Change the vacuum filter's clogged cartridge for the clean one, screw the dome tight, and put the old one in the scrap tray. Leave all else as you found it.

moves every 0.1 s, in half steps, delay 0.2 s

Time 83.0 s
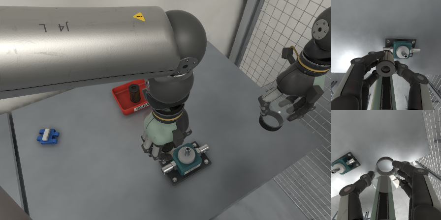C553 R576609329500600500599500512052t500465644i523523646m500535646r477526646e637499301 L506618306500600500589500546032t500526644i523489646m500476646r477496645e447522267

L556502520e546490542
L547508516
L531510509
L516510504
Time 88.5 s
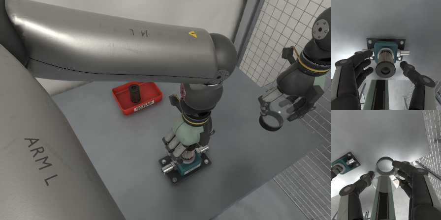C553 R576609329500600500599500512052t500465644i523523646m500535646r477526646e637499301 L519631313500600500589500546072t500545645i523460646m500455646r477460646e460527283

Lm500501500
Lt500499500m500502500
Lt500498500m500503500
Lm500503500
L501496497t500498500
L501486497
L499472498
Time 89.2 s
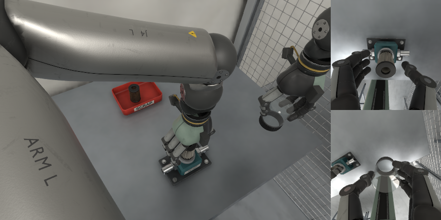C553 R576609329500600500599500512052t500465644i523523646m500535646r477526646e637499301 L519631313500600500589500546074t500547645i523456646m500455646r477456647e460527283

L499452498
L500440496e496464481
L490444492
L478456487
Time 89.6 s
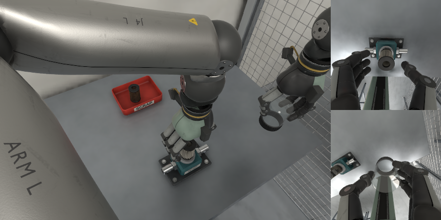C553 R576609329500600500599500512052t500465644i523523646m500535646r477526646e637499301 L519623313500600500589500546073t500546645i523456646m500455646r477456647e459524281

L463470485
L448482480
L432492473
L423496469
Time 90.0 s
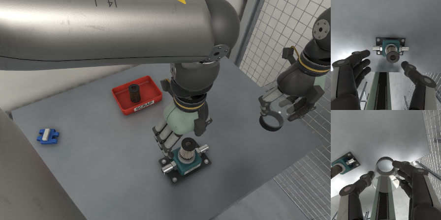C553 R576609329500600500599500512052t500465644i523523646m500535646r477526646e637499301 L513615310500600500589500546073t500546645i523456646m500455646r477456647e455519274

L419500467e446516434
L418502465
L420502464
L421502466
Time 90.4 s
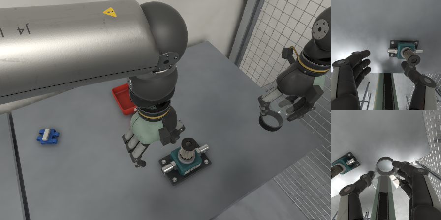C553 R576609329500600500599500512052t500465644i523523646m500535646r477526646e637499301 L496615304500600500589500546073t500546645i523456646m500455646r477456647e443522261

L422500468
L420496469e467528429
L418498465e474518427
L423500465e484508430
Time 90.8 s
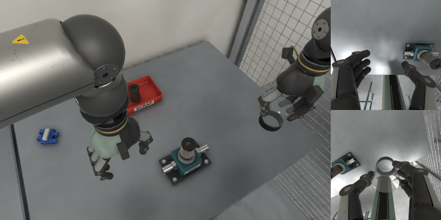C553 R576609329500600500599500512052t500465644i523523646m500535646r477526646e637499301 L478615296501600500589499546073t500546645i523456646m500455646r477456647e432529244

L439502472e491502447
L458502481e496498467
L480500491
L493498497
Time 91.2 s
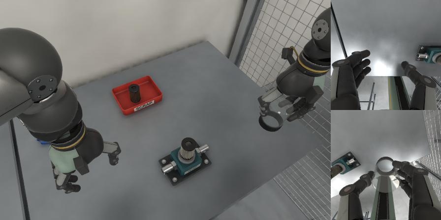C553 R576609329500600500599500512052t500465644i523523646m500535646r477526646e637499301 L462616290501600500589499546073t500546645i523456646m500455646r477456647e428533228

hold
hold
hold
hold
L503498498
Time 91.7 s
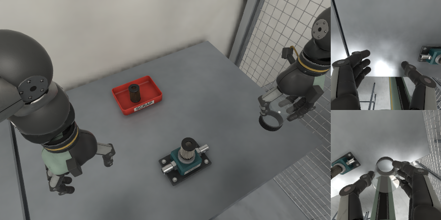C553 R576609329500600500599500512052t500465644i523523646m500535646r477526646e637499301 L460616290500600500589500546073t500546645i523456646m500455646r477456647e428533226

hold
hold
L502498496
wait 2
Re503510510
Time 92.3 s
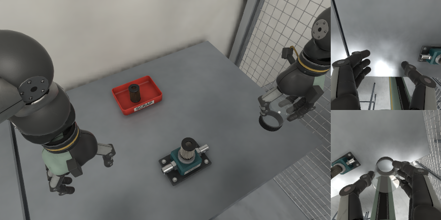C553 R576609329500600500599500512052t500465644i523523646m500535646r477526646e637499301 L461616289500600500589500546073t500546645i523456646m500455646r477456647e428533226

Re514526520
Re520538525
Re518544526
R499498498500496500500e513540522
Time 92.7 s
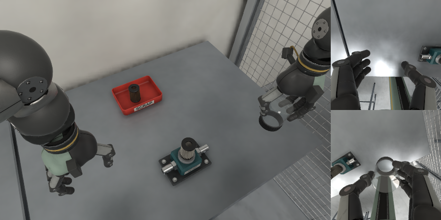C553 R576609329500600500599500512052t500465644i523523646m500535646r477526646e639501303 L461616289500600500589500546073t500546645i523456646m500455646r477456647e428533226

R490498495500490500500
R483496491500484500500
R478494490500480500500
R475494489500476500500
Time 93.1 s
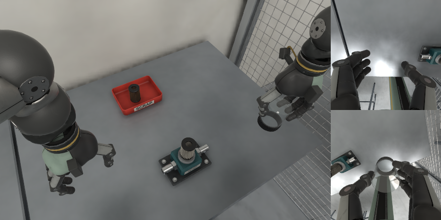C553 R574609328500600500598500517052t500465644i523523646m500535646r477526646e641508307 L461616289500600500589500546073t500546645i523456646m500455646r477456647e428533226

R472494489500474500500
R469496491501472502500
R466496490501470502500
R464496487500468500500
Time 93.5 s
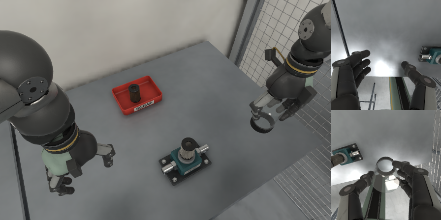C553 R568608327500600500594500535052t500465644i523523646m500535646r477526646e636507307 L461616289500600500589500546073t500546645i523456646m500455646r477456647e428533226

R464496487500468500500
R461496486500466500500
R458496485500466500500
R456496485501464502500
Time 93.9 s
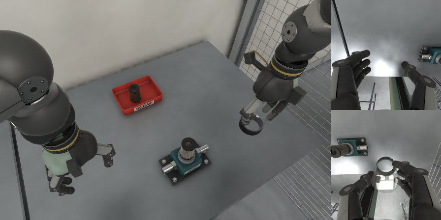C553 R560608324500600500582500557052t500465644i523523646m500535646r477526646e628506307 L461616289500600500589500546073t500546645i523456646m500455646r477456647e428533226

R455498483501462502500
R456500482500462500500
R458500485500464500500
R458500488501464502500
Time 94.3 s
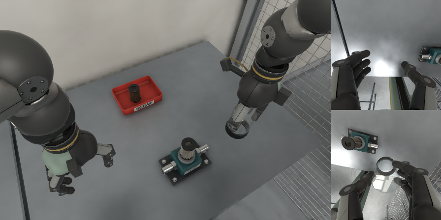C553 R549608321500600500563500578052t500465644i523523646m500535646r477526646e619505305 L461616289500600500589500546073t500546645i523456646m500455646r477456647e428533226

R458502485501462502500
R459502483500464500500
R457502484500466500500
R459504487500466500500
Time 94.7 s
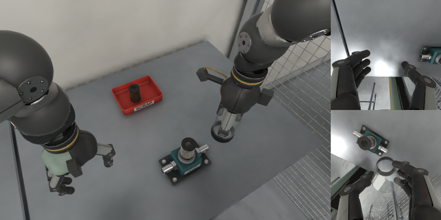C553 R540608318500600500539500592052t500465644i523523646m500535646r477526646e610504303 L461616289500600500589500546073t500546645i523456646m500455646r477456647e428533226

R464504487498466501500
R467502487499468503500
R468502489501470502500
R468504489501472502500e455496476 L503498498
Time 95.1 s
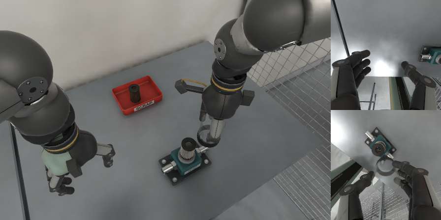C553 R531609316500600499514501599052t500465644i523523646m500535646r477526646e600505300 L460616289500600500589500546073t500546645i523456646m500455646r477456647e428533226

R470502490500474500500
R472500489500476500500
R478500490501480502500
R483500491501484502500
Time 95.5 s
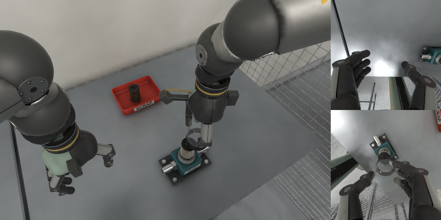C553 R523610314500600499493501600052t500465644i523523646m500535646r477526646e593504296 L461616289500600500589500546073t500546645i523456646m500455646r477456647e428533226

hold
R501498497500498500500
hold
hold
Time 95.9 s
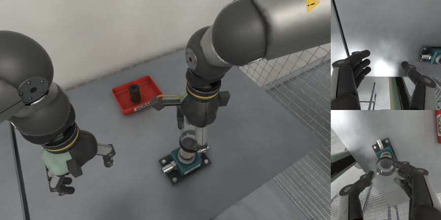C553 R520611313500600500484500599052t500465644i523523646m500535646r477526646e589504294 L461616289500600500589500546073t500546645i523456646m500455646r477456647e428533226

R499504498
R497510499
R499516498
R502520496
R505522497
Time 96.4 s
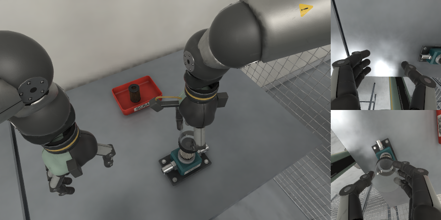C553 R519612313500600500484500599052t500465644i523523646m500535646r477526646e588505294 L461616289500600500589500546073t500546645i523456646m500455646r477456647e428533226

R504524500
R503522501
R501522497
R502524496
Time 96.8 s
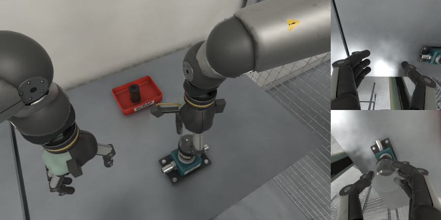C553 R519618313500600500484500599052t500465644i523523646m500535646r477526646e587508295 L461616289500600500589500546073t500546645i523456646m500455646r477456647e428533226

R503524498
R502522499
R501520497e493526511
R501514497
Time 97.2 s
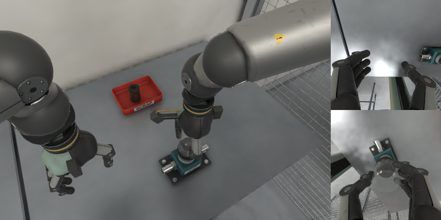C553 R519623313500600500484500599052t500465644i523523646m500535646r477526646e586511296 L461616289500600500589500546073t500546645i523456646m500455646r477456647e428533226

R503510498e497520511
R503508498
R503506498
R503502498
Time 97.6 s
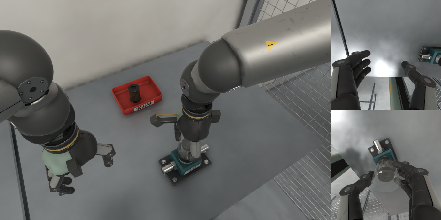C553 R519627313500600500484500599052t500465644i523523646m500535646r477526646e585515299 L461616289500600500589500546073t500546645i523456646m500455646r477456647e428533226

R503500498
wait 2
R501498497
R500500496
R501502495
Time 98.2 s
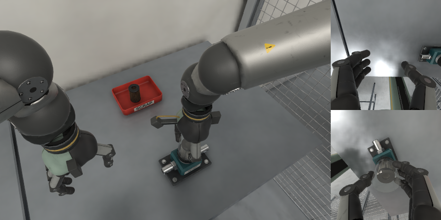C553 R519628313500600500484500599052t500465644i523523646m500535646r477526646e585516299 L461616289500600500589500546073t500546645i523456646m500455646r477456647e428533226

R502504496
R501504497
R501504497
R502504496
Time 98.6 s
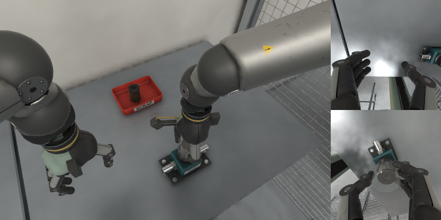C553 R519628312500600500484500599052t500465644i523523646m500535646r477526646e585517299 L461616289500600500589500546073t500546645i523456646m500455646r477456647e428533226

hold
R501502495
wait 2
R501502495500514500500
R501502495500530500500
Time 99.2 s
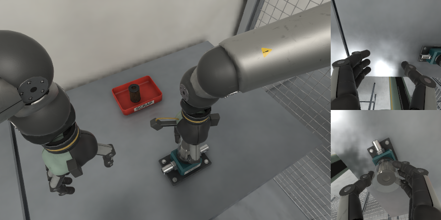C553 R519629312500600500484500599052t500465644i523523646m500535646r477526646e585517299 L461616289500600500589500546073t500546645i523456646m500455646r477456647e428533226

R501502495498540501500
R501504495498544501500
R501504495500548500500
R501502495500552500500
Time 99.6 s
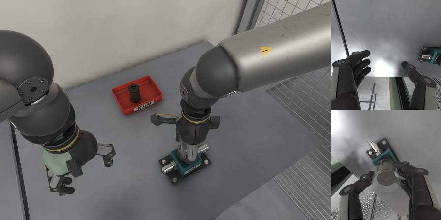C553 R519629313500600500503500600052t500465644i523523646m500535646r477526646e585519301 L461616289500600500589500546073t500546645i523456646m500455646r477456647e428533226

R501502495498554501500
R503502493498556501500
R504502495500560500500
R502502496500562500500
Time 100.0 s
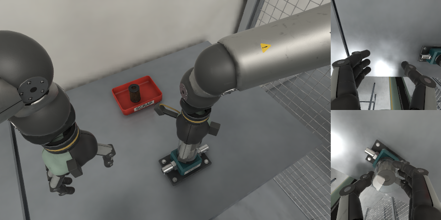C553 R519629313500600500539500592052t500465644i523523646m500535646r477526646e587522303 L461616289500600500589500546073t500546645i523456646m500455646r477456647e428533226

R502502496498566501500
R502502496498570501500
R501502495500572500500
R501502495500574500500
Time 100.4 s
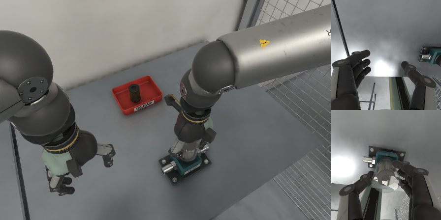C553 R519629313500600500576500565052t500465644i523523646m500535646r477526646e588526305 L461616289500600500589500546073t500546645i523456646m500455646r477456647e428533226

R501502495498574501500
R501502495498574501500
R500502493500576500500
R500502493500578500500e496510500
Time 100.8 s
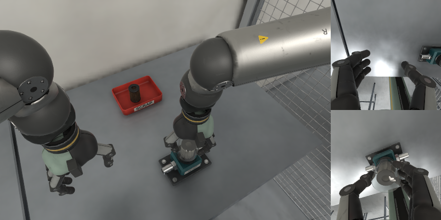C553 R519629313500600500599500516052t500465644i523523646m500535646r477526646e589531307 L461616289500600500589500546073t500546645i523456646m500455646r477456647e428533226

R501502495500580500500
R501502495500582500500e497504499
R501502495499582503500e497502499
R501502495501582502500e496500498
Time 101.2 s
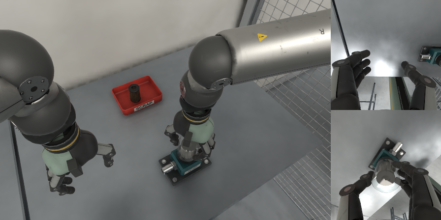C553 R519629313500600500592500460052t500465644i523523646m500535646r477526646e589533308 L461616289500600500589500546073t500546645i523456646m500455646r477456647e428533226

R499502494500584500500e495504499
R499502494500582500500
R498502497500582500500e496504498
R498502497501582502500e495500496
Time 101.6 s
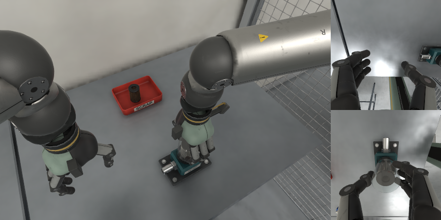C553 R520629313500600500551500414052t500465644i523523646m500535646r477526646e589533308 L461616289500600500589500546073t500546645i523456646m500455646r477456647e428533226

R498502497501582502500e495498496
R498502497500582500500
R498502497500582500500e495504499
R498502497501582502500e496502500
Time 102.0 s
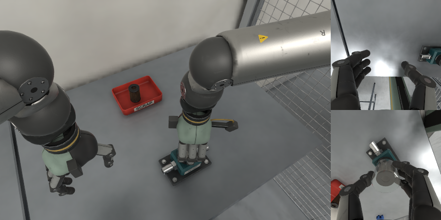C553 R520629312500600500492500400052t500465644i523523646m500535646r477526646e589533308 L461616289500600500589500546073t500546645i523456646m500455646r477456647e428533226

R498502497501580502500e497504499
R499502498500580500500e496504498
R499502498500578500500
R499502498500576500500e495500499
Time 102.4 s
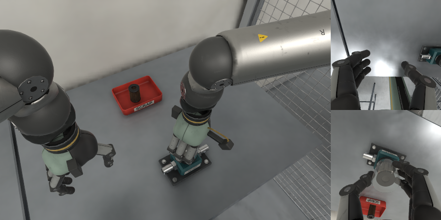C553 R520630312500600500436500423052t500465644i523523646m500535646r477526646e589533308 L461616289500600500589500546073t500546645i523456646m500455646r477456647e428533226

R500502500500576500500
R499504498500574500500e495502499
R500502500500574500500e496500498
R500502500500570500500
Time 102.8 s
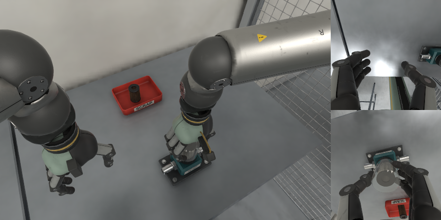C553 R519630312501600500405501469052t500465644i523523646m500534646r477526646e589534308 L461616289500600500589500546073t500546645i523456646m500455646r477456647e428532226

R502502499500568500500e496500498
R502502499500564500500
R502502499502562499500
R502504499500558500500e497506499
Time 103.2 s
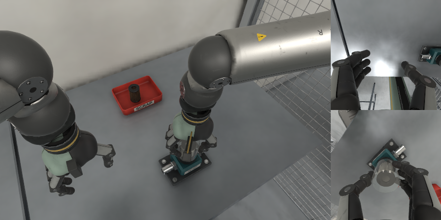C553 R519630312500600499402500521052t500465644i523523646m500535646r477526646e589534308 L461616289500600500589500546073t500546645i523456646m500455646r477456647e428533226

R502502499500554500500e495494496
R502502499500552500500
R503502498500550500500
R503502498500546500500
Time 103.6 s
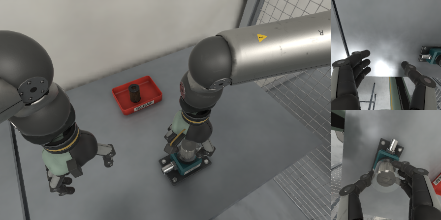C553 R519630312500600500420500560052t500465644i523523646m500535646r477526646e589534308 L461616289500600500589500546073t500546645i523456646m500455646r477456647e428533226

R502504496500542500500
R504504495500538500500e497508499
R504502495500524500500
hold
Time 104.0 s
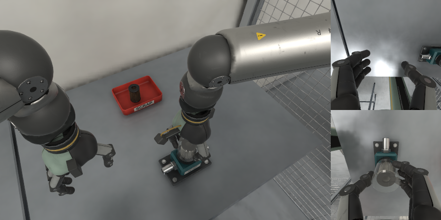C553 R519630312500600500445500584052t500465644i523523646m500535646r477526646e590537309 L461616289500600500589500546073t500546645i523456646m500455646r477456647e428533226

hold
hold
Rt500517496i500492498m500490498r500491498
Rt500499500i500499500m500499500r500499500
Ri500501500m500501500r500501500
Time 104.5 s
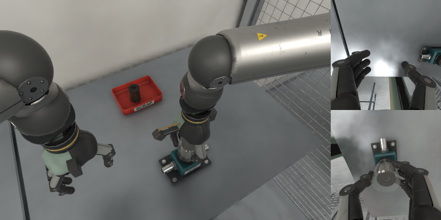C553 R519630312500600500454500589054t500465644i523524646m500536646r477527647e590536309 L461616289500600500589500546073t500546645i523456646m500455646r477456647e428533226

R503504498
Rt500499500
Ri500501500m500501500r500501500
Rt500495500i500505500m500505500r500505500
Rt500491500i500514500m500509500r500513500
Rt500489500i500523499m500510500r500518499
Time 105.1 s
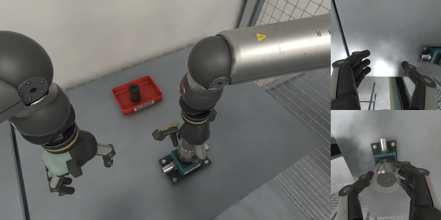C553 R519630312500600500454500589057t500463644i523525646m500537646r477529647e590537309 L461616289500600500589500546073t500546645i523456646m500455646r477456647e428533226

R503498498i500517500r500513500
Rt500496500i500508500m500503500r500506500
Rt500499500
Rt500501500m500499500
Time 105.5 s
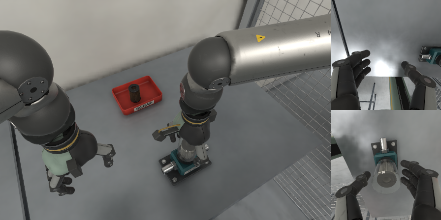C553 R519630312500600500454500589076t500453645i523544646m500547647r477544646e590537309 L461616289500600500589500546073t500546645i523456646m500455646r477456647e428533226

Rm500498500
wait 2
R503498498500480500500
R503498498500458500500
R503498498500448500500
R502496499500442500500
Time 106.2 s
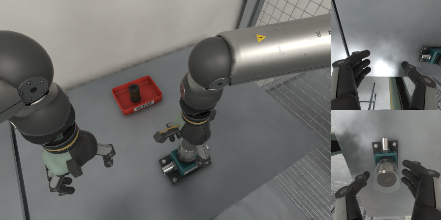C553 R519630312500600500445500584075t500453645i523546646m500546647r477546647e590536309 L461616289500600500589500546073t500546645i523456646m500455646r477456647e428533226

R502496499500436500500
R501500497500432500500e492478491
R502500496500428500500
R502498499500422500500
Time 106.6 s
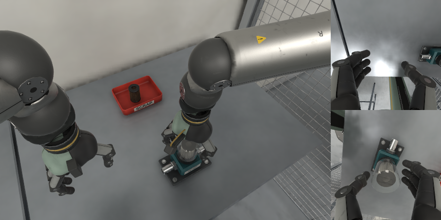C553 R519630312500600500414501551075t500453645i523546646m500546647r477546647e589533308 L461616289500600500589500546073t500546645i523456646m500455646r477456647e428533226

R503500498500416500500
R502498499500414500500e491474485
R503498498500410500500
R503496498500410500500
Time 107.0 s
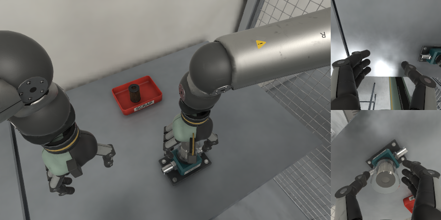C553 R519630312501600500400501492075t500453645i523546646m500546647r477546647e588528306 L461616289500600500589500546073t500546645i523456646m500455646r477456647e428533226

R502498499498406501500
R502498499498402501500e492488491
R503498501500398500500e496500498
R502498499501398502500e498506501
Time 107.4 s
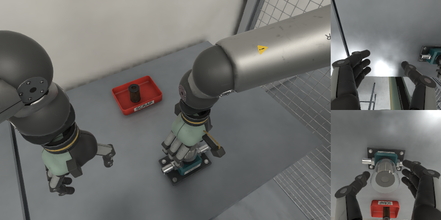C553 R519630312501600500429500430075t500453645i523546646m500546647r477546647e586523303 L461616289500600500589500546073t500546645i523456646m500455646r477456647e428533226

R501498497501400502500e496500498
R502496496500396500500e496498498
R502498496500396500500e497502499
R503498498500394500500e497504499
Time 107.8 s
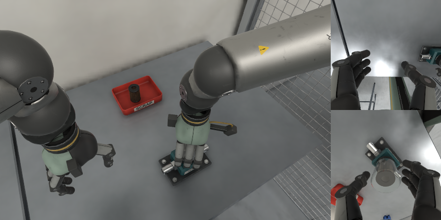C553 R519630312500600500497500400075t500453645i523546646m500546647r477546647e586522303 L461616289500600500589500546073t500546645i523456646m500455646r477456647e428533226

R503498498500394500500e497502499
R503498498500398500500e497500499
R503498498500400500500e496500498
R503498498500400500500e496502498
